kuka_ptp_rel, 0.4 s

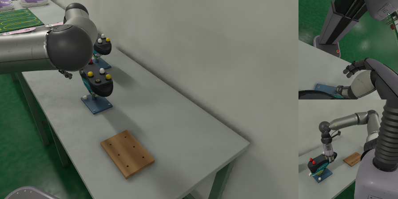R joints 144 77 37 124 117 80 97, 344 -230 199, 18 -25 -95, -50 81 -31, 30, tips 13 18 105, 20 60 105, 5 61 105, -8 34 55. Torso joints 778. Base. Camera -194 -743 619, 73 31 -61, 40 -92 2

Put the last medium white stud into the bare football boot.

PTP_REL {A1 -11.95, A2 -27.54, A3 1.67, A4 -0.31, A5 -3.61, A6 -3.35, A7 -9.54}
GRIP(29.5)
SET_torso({t1 -0.9})
